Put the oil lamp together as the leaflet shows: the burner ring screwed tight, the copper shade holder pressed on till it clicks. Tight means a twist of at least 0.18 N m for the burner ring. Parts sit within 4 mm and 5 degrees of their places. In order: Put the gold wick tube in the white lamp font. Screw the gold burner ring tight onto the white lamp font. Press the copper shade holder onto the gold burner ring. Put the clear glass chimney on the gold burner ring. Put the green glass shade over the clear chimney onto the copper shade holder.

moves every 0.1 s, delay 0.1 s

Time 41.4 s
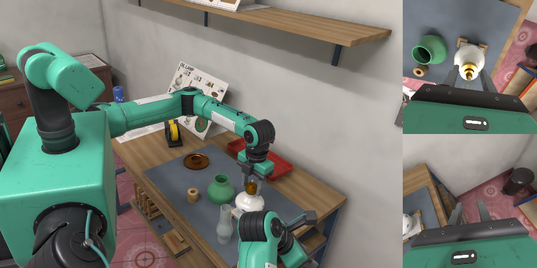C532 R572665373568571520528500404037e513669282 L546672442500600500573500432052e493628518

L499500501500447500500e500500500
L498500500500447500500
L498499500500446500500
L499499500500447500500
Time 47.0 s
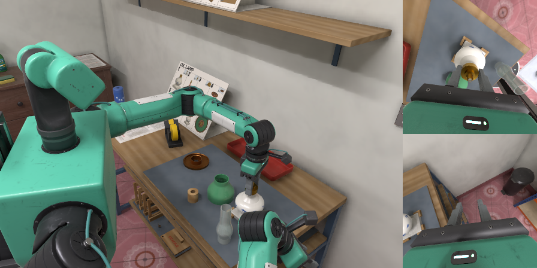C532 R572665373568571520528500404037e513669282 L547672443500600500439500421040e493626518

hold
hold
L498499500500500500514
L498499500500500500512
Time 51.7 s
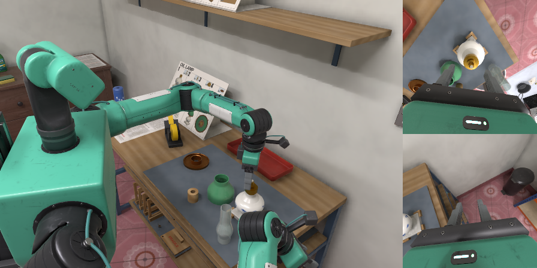C532 R572665372568571520528500404037e513669282 L542662445500600500475500403072e490622521

L457509526500487501500
L456511528500486501500
L458512531500486500500
L461510535500486500500
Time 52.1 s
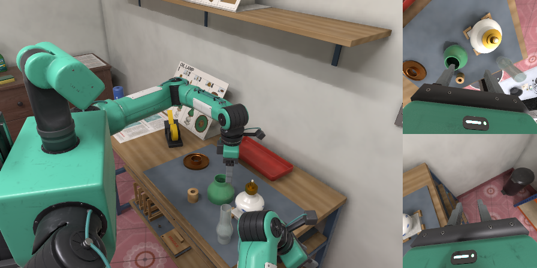C532 R572665373568571520528500404037e513669282 L526665455500600500493500400072e478624534

L465508539500486501500
L468507543500486501500e448500527
L471507545500486501500
L472507545500486500500
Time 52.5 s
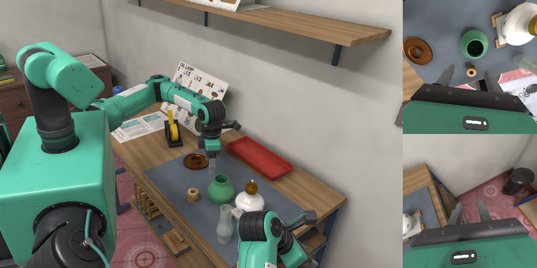C532 R572665373568571520528500404037e513669282 L511669472500600500514500401072e457626547

L476509546500486500500
L481512547500486500500
L487516547500486501500
L492519547501485501500
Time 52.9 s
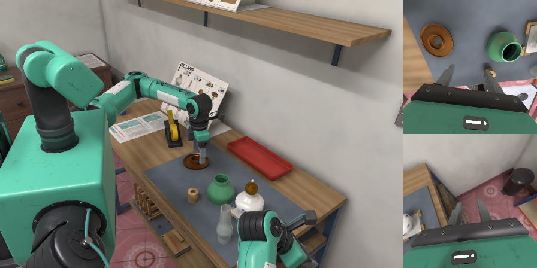C532 R572665373568571520528500404037e513668282 L502673492501600499534499406072e433626555

L496521547501486500500
L496522544500487500500
L497522537500489500500
L498521528501492499500
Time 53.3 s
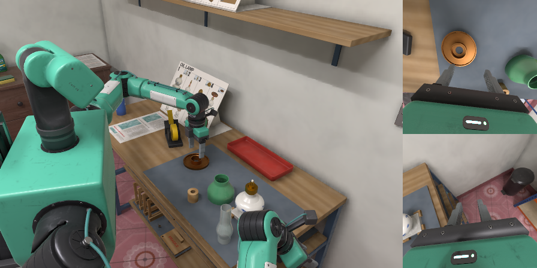C532 R572665373568571520528500404037e513668282 L500682513500600499553500415072e418626557

L498517517501495499500
L498512508
L499506502501499500500
L500502500
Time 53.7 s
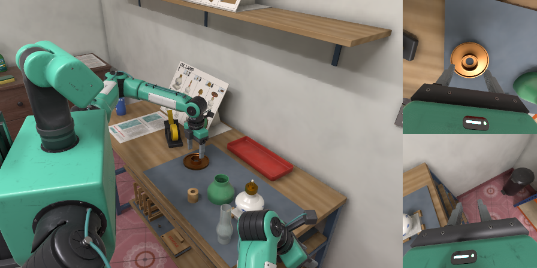C532 R572665373568571520528500404037e513668282 L500690521500600500560500420072e413627557

L500500499500500500500
hold
hold
hold
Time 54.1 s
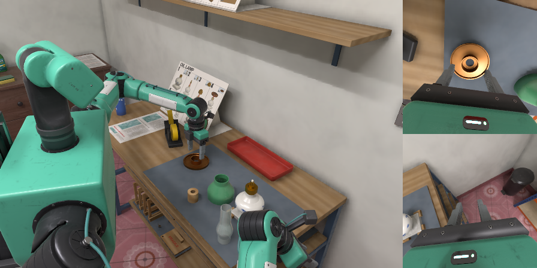C532 R572665373568571520528500404037e513668282 L500691521500600500560500420072e414627557

hold
L500499498
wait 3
L499502499
L499506499
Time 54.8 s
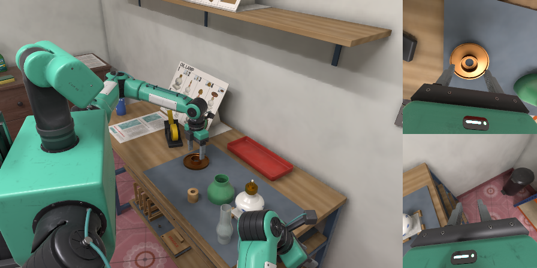C532 R572665373568571520528500404037e513668282 L500691521500600500560500420072e414627557

L500512500
L500516501
L500516500
L499514499
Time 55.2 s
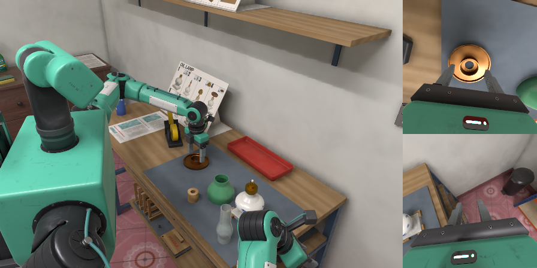C532 R572665373568571520528500404037e513668282 L500696521500600500560500420072e415628557

L499509499
L500505499
hold
hold
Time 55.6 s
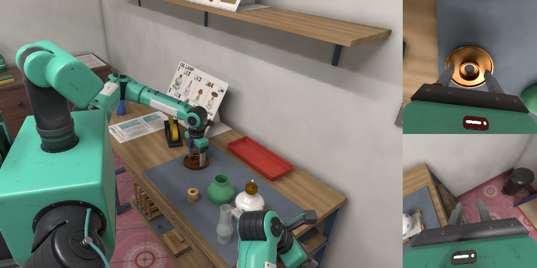C532 R572665373568571520528500404037e513668282 L500701521500600500560500420072e415629557

L499499500
hold
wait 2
L499499499500500500470
hold
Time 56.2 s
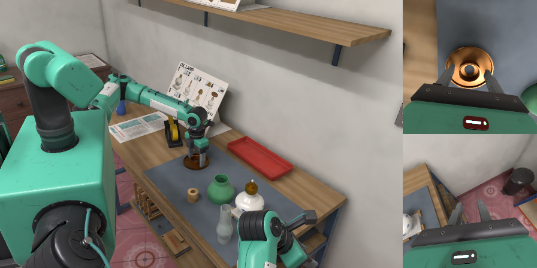C532 R572665373568571519528500404037e513668282 L500701521500600500560500420072e415629557

hold
hold
L500497499
L500493499
L500486498500502500490
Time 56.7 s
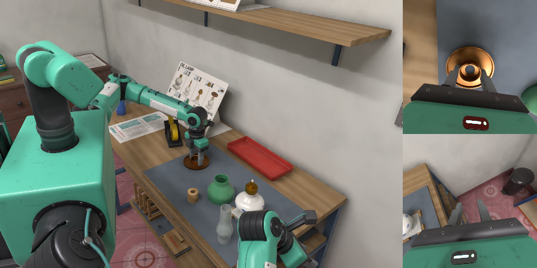C532 R572665373568571519528500404037e513668282 L500701521500600500560500420050e415629557

L502477495500504500500e504493501
L504470491500505500500
L507466487500505500500
L507470487500504500500
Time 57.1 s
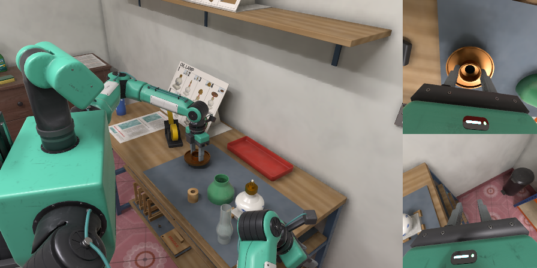C532 R572665373568571519528500404037e513669283 L501693520500600500556500417049e416627557

L505477490500503500500
L502486494500502500500
hold
hold
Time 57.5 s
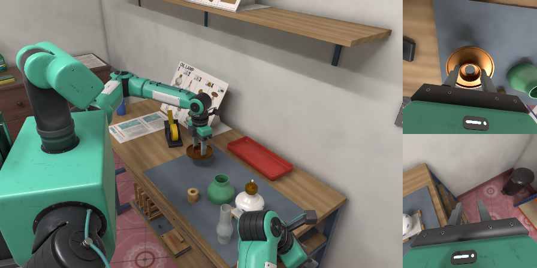C532 R572665373568571520528500404037e513669283 L504683516500600500552500415049e419626557

hold
hold
L502494496500501500500
L504489491500503500500
L508480485500505500500
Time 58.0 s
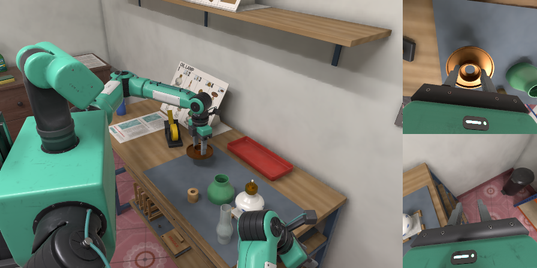C532 R572665373568571519528500404037e513669283 L504682515500600500552500414049e420626557

L511472480500507500500
L515465475500509500500
L517462471500510500500
L518462469500511500500
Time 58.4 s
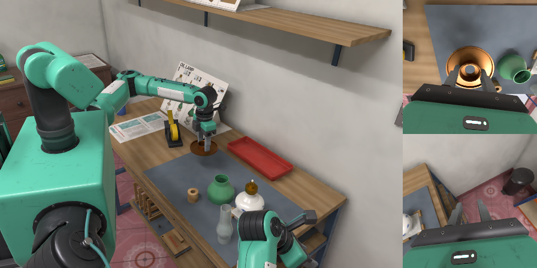C532 R572665373568571519528500404037e513669283 L509672507500600500543500410049e429625556

L519466467500511500500e542488491
L521473464500511500500
L522481460500511500500
L524490458500511500500
